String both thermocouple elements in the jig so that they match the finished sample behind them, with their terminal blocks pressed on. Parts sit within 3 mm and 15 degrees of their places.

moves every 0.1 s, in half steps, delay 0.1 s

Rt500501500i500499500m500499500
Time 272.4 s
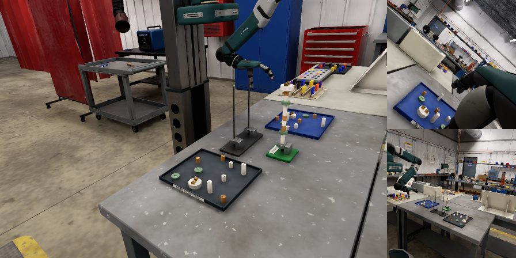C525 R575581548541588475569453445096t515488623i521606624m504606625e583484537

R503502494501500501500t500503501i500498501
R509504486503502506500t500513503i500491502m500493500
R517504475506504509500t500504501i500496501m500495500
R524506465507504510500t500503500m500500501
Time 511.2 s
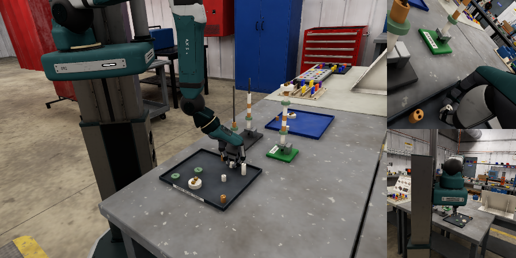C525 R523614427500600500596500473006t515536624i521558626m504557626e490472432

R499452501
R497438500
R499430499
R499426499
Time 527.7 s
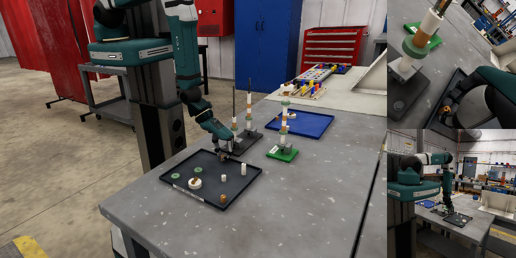C525 R517614438500600500578500437008t515532624i521557626m504554626e484474461

Rt500509498i500497499m500500499
Rt500507498i500497499m500501499
Rt500504499m500499499
Rm500498499
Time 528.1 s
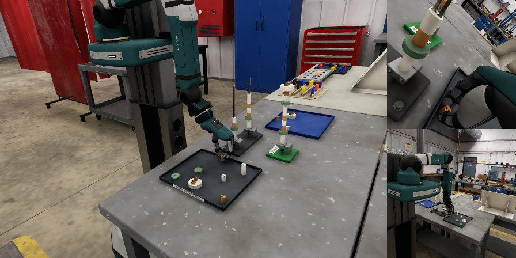C525 R517614438500600500578500437007t515535624i521558625m504555625e484474461

hold
hold
R500486500
R499468501t501504499
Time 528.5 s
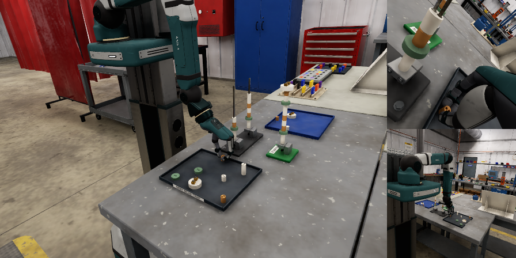C525 R517613438500600500578500437007t515534624i521558625m504555625e484473461

R499452501
R499440501t500505499
R499432501i499497499
R499428501i499496499
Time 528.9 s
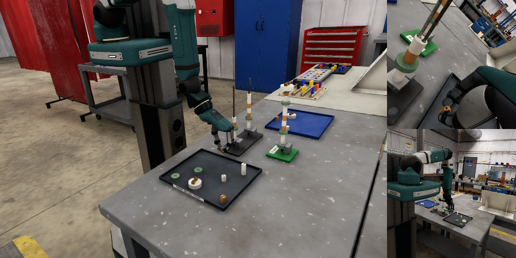C525 R517602438500600500578500437007t515534624i521558625m504555625e481461463

R500426500t500506499
R500426500
R500426500
R501424499
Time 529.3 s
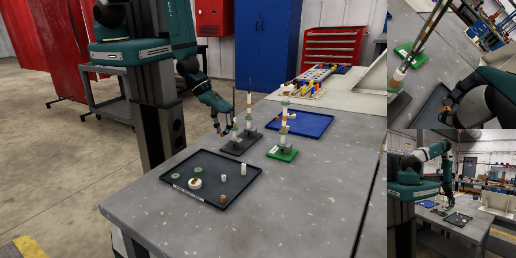C525 R517586438500600500578500437006t515535624i521558625m504555625e475446468

R500424500
R499426501
R500426500
R501426499
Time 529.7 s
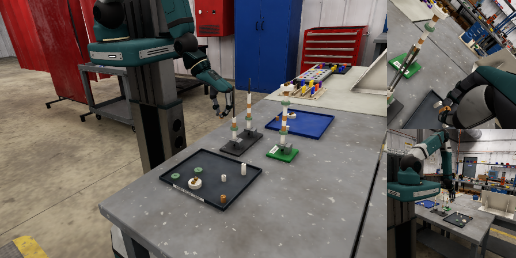C525 R517570438500600500578500437006t515535625i521558625m504555625e467433475

R500426500
R500426500
R500434500
R500446500
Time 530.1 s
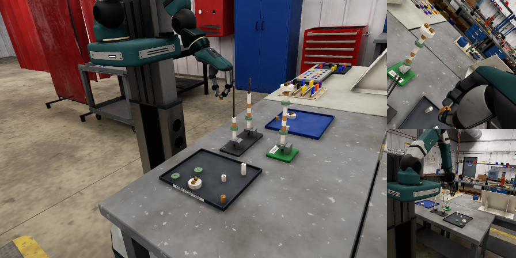C525 R517554438500600500578500437006t515535625i521558625m504555625e458424482

R500460500
R500474500
R500486500
hold
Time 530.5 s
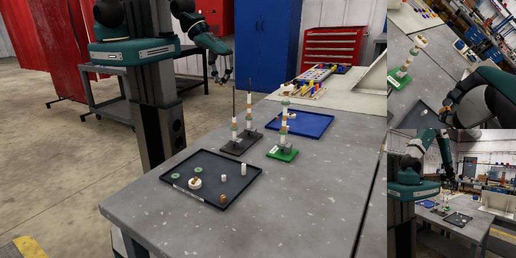C525 R517546438500600500578500437006t515535625i521558625m504555625e454420485

hold
hold
R507500513500498500500
R517502526500494500500
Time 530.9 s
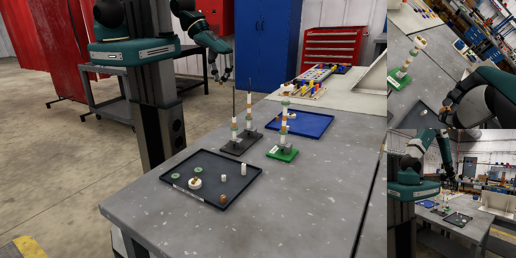C525 R518546439500600500578500437006t515535625i521558625m504555625e454420485

R525502540503492500500
R532504553503490500500
R536504560501488499500
R538504561501486499500
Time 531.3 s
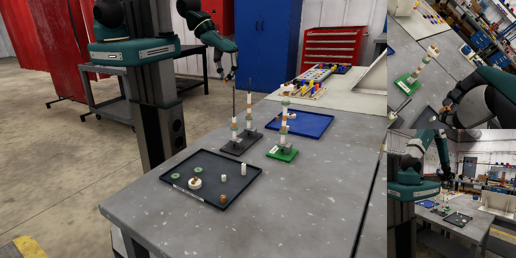C525 R524547449500600501583500444006t515535625i521558625m504555625e457421488

R535506555503488500500
R528510545503492500500
R517514528
R507516513501498499500
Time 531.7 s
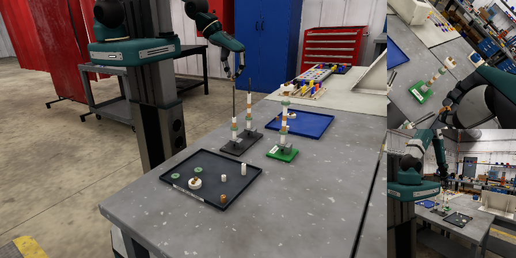C525 R530549458500600503586501449006t515535625i521558625m504555625e461422491

hold
R501504501
hold
hold
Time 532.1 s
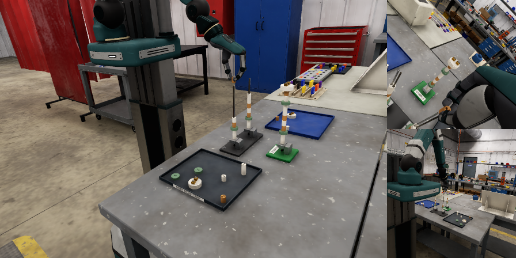C525 R530550459500600503586501449006t515535625i521558625m504555625e462423490

R500502500
R499506499501502499500
R499508499
R500508500503502500500
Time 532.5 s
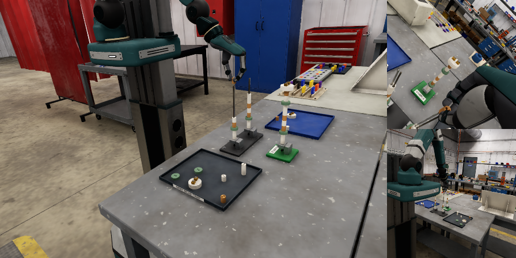C525 R530551458501600503586501448006t515535625i521558625m504555625e463423490

hold
R499502501500500500500
R497500500
Rt500506498i500495498m500499500
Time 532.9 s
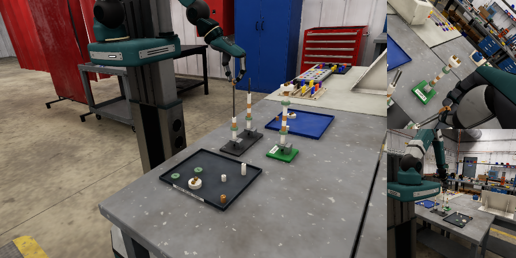C525 R530552459501600504585501448006t515535625i521558625m504555625e463424490

hold
hold
R500500500
hold
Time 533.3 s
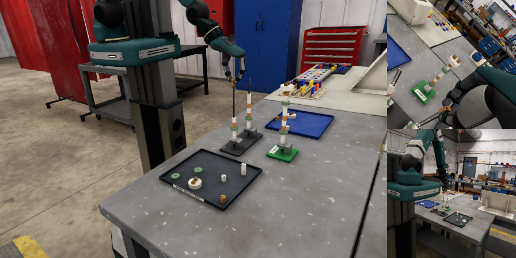C525 R530552458501600504585501448006t515535624i521557625m504555626e463424490

R501502499
R501504499
R500504500
R500504500
R500504500
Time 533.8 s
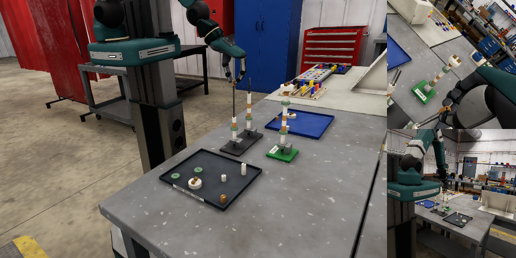C525 R530553458501600504585501448006t515535624i521557625m504555626e464424489

R500504500
R500504500
hold
R500502500
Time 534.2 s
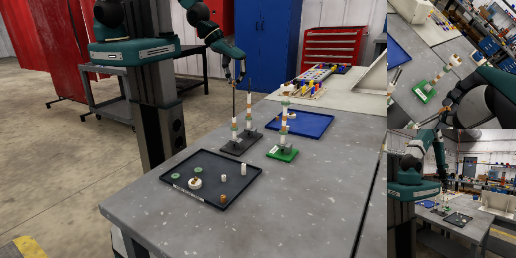C525 R530554458501600504585502448006t515535624i521557625m504555626e465425489

hold
hold
hold
R500502500
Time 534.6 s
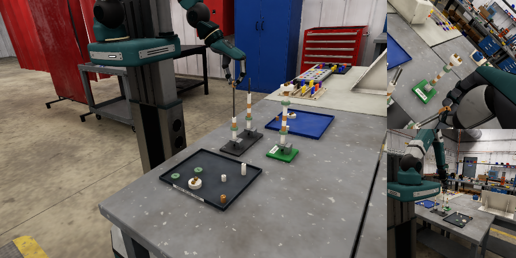C525 R530554458501600504585501448006t515535624i521557625m504555626e465425489

R500506500
R500508500
R500510500
R500512500
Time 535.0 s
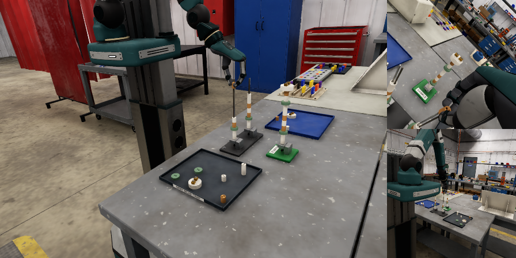C525 R530556458501600504585501448006t515535624i521557625m504555626e466426488

R500512500
R500510500
R499510499
R499508499
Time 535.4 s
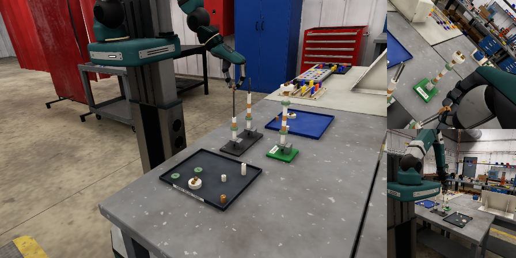C525 R530558458501600504585501448006t515535624i521557625m504555626e467427488

R500506500t500506498i500497499
hold
hold
hold
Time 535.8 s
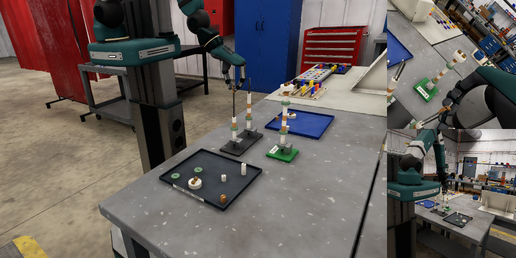C525 R530559458501600504585501448006t515535624i521557625m504555625e468428487

Rt500503499i500499500
Rt500500501i499500500m500499500
Rt500498500i500502500m500502500
Rt500496500i500504500m500505500
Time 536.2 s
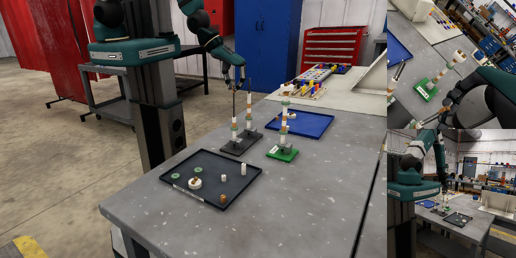C525 R530559458501600504585501448008t515533625i521558625m504555626e468428487

Rt500490499i500511500m500513500
Rt500489500i500511500m500514500
Rt500494500i500507500
Rm500504500
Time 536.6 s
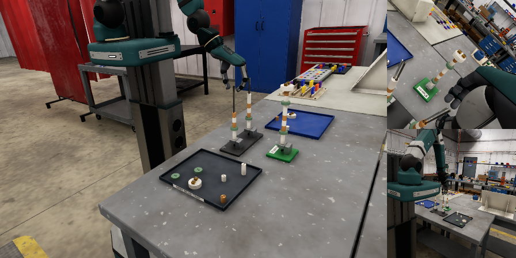C525 R530559458501600504585501448031t515523624i521569625m504569625e468428487

hold
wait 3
R500484500
R500466497
R497450489500502500500
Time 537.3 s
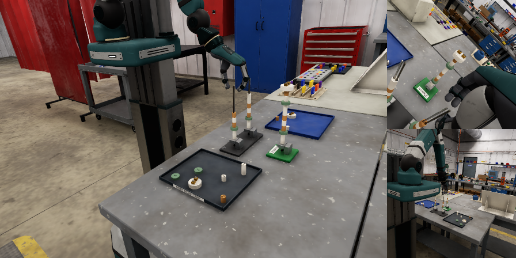C525 R530556458501600504585501448031t515523624i521569625m504570625e465426488

R499442476500504500500
R502460451499508501500
R503484426499512501500
R504498412499514501500
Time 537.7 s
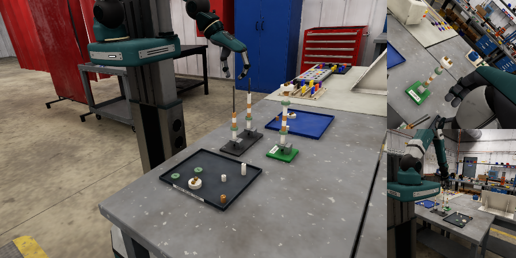C525 R530547451501600503583501444031t515523624i521569625m504570625e461423487

R504500410497514500500
R502500411497514500500
R501500412497512500500i500501500
R501506412497512500500
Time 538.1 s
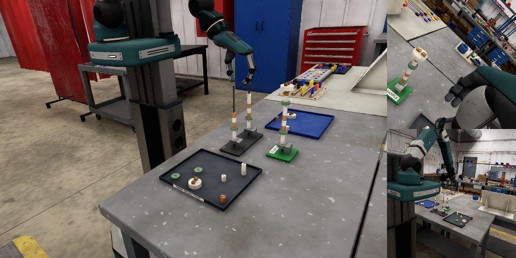C525 R532547432501600503577501436031t515523624i521569625m504570625e462427479

R498516418497510500500
R498542441497508500500
R499568467
R499580487
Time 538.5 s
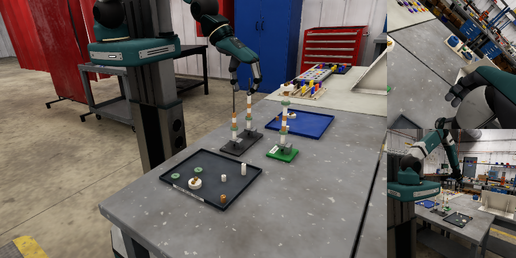C525 R532554417501600502573501431032t515523624i521570625m504570625e466436471

R499584496
R499586499497498500500
R497586500
R499586501
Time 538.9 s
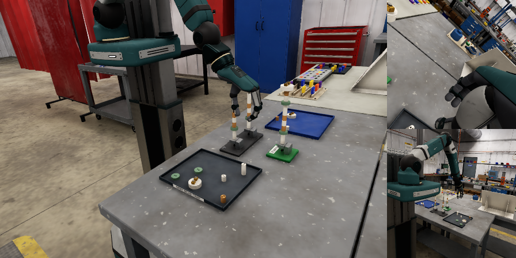C525 R532572416500600501573501432032t515523624i521570625m504570625e473448465

R499584501499498501500
R497576503
R499562501
R500546500499500499500
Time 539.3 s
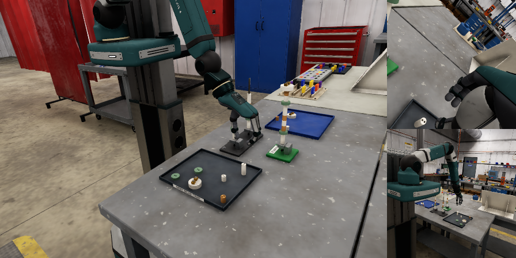C525 R531590416499600501574501433032t515523624i521570625m504570625e478460460

R499530501
R499514501
hold
hold
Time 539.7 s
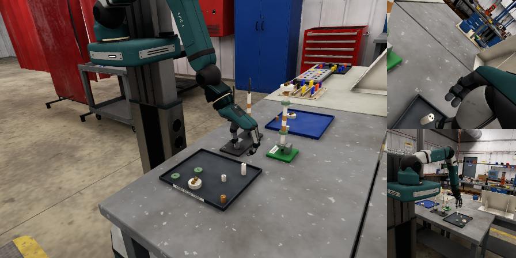C525 R532595416500600500574500433032t515523624i521570625m504570625e479464459

R500500500
hold
R500506500
R500510500t500501500
R500516500i500499500
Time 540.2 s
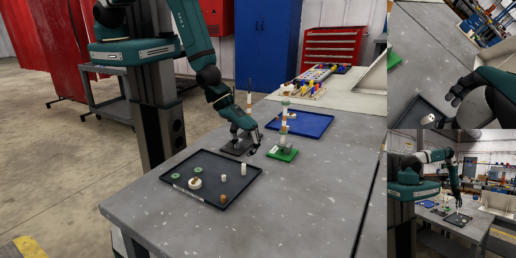C525 R532596416500600500574500433032t515523624i521570625m504570625e479465459

R501520499i500501500m500499500
R503524500t500505499i500498499m500498499
R501526501t500501500i500501500m500499500
R500526500t500504499i500498500m500499499
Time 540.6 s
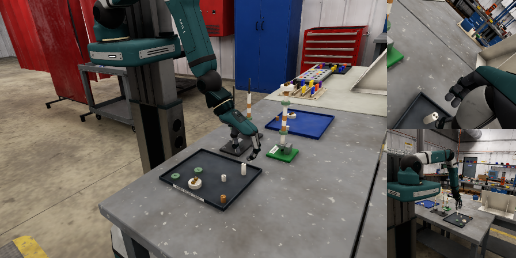C525 R532601416500600500574500433028t515526624i521569625m504569625e480469458

R500526500t500499501m500499501
R500526500t500502500i500499500m500499500
R499524501t500499500i500499500
R499522501
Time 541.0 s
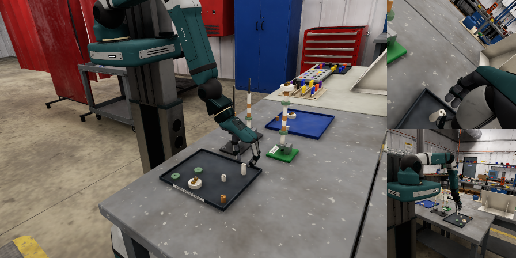C525 R532607416500600500574500433026t515527624i521568625m504568625e481474457

R499520501t500499500
R500512500
R499508499
hold
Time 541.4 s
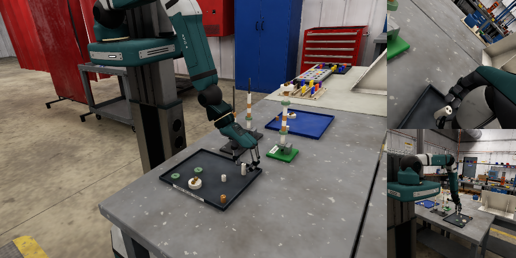C525 R532610416500600500574500433026t515526624i521568625m504568625e481477457

R500502500
hold
hold
Rt500504500i500497500m500495500
hold
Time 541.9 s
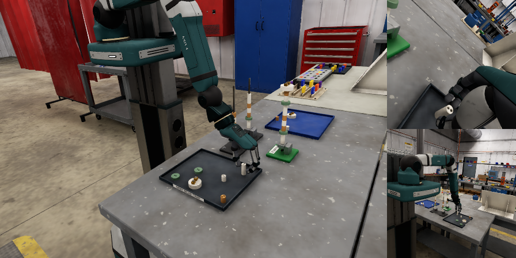C525 R532611416500600500574500433026t515526624i521568625m504567625e481478457

Rt500504500i500497500m500495500
Rt500503500i500497500m500495500
Rt500503500i500497500m500495500
Rt500503500i500497500m500495500
